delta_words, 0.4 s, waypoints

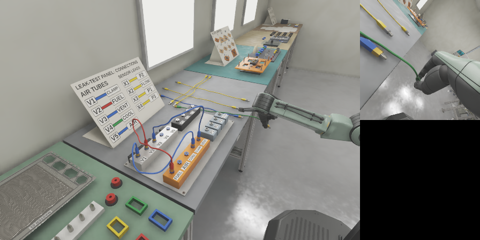R 435 580 844, 27 96 10, 49 -23 84, 0, tips 21 44 148, 21 70 150, 8 54 76, -13 52 67. Base. Camera 1410, -1 55 84, 100 2 0

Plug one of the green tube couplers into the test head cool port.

R right 3 up 2 near 2 tipaway 0t506526489i505473488m500500500r500500500
